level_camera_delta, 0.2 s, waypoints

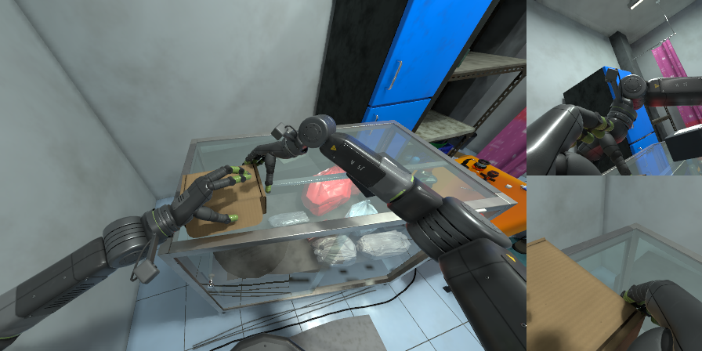R -32 368 378, -40 87 -30, -61 0 79, 96, tips 15 -13 123, 20 107 123, 4 106 126, -13 107 122, -27 101 104. L -67 319 259, 79 50 34, -32 83 -46, 94, tips 17 3 124, 21 -106 124, 4 -106 125, -13 -107 122, -28 -103 103. Base. Head 8 32. Camera 426, -2 69 72, 100 3 0

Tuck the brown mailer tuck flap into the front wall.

R500500500500500500500t500500500i501493502m500500500r500500500l499503498 L498503505501500500502t492504499i500500500m500500500r500501500l500499499 B500500500
